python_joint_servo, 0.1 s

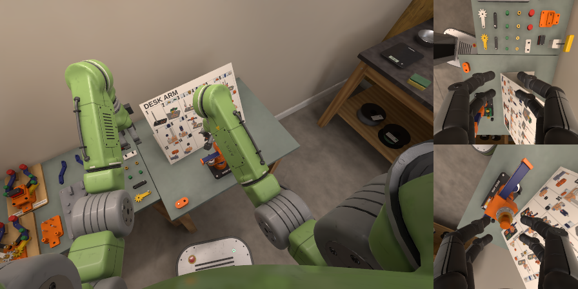R joints -21 -26 75 66 118 134 89, 480 -103 243, 20 -14 -97, 53 85 -1, 51, tips 18 -34 147, 18 33 146, -18 33 146, -18 -33 146. L joints 1 -7 70 55 109 160 -53, 516 202 273, 0 0 -100, 95 32 0, 37, tips 19 27 146, 18 -26 146, -18 -26 146, -18 26 146. Torso joints 843. Base. Camera 99 -12 873, 48 -9 -87, -19 -98 0
right.servo_j([-0.362, -0.453, 1.304, 1.146, 2.058, 2.337, 1.554])
right.gripper.move(0.051)
right.move_thumb(0.018, -0.034, 0.147)
right.move_index(0.018, 0.033, 0.146)
right.move_middle(-0.018, 0.033, 0.146)
right.move_ring(-0.018, -0.033, 0.146)
left.servo_j([0.012, -0.130, 1.220, 0.961, 1.910, 2.798, -0.921])
left.gripper.move(0.037)
left.move_thumb(0.019, 0.027, 0.146)
left.move_index(0.018, -0.026, 0.146)
left.move_middle(-0.018, -0.026, 0.146)
left.move_ring(-0.018, 0.026, 0.146)
torso.move(0.843)
base.move(0.000, 0.000, 0.000)

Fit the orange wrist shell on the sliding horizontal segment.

right.servo_j([-0.462, -0.543, 1.379, 1.170, 2.012, 2.403, 1.477])
right.move_thumb(0.018, -0.033, 0.147)
right.move_index(0.018, 0.034, 0.146)
right.move_middle(-0.018, 0.032, 0.146)
left.servo_j([0.012, -0.132, 1.222, 0.962, 1.910, 2.798, -0.921])
left.move_thumb(0.018, 0.027, 0.146)
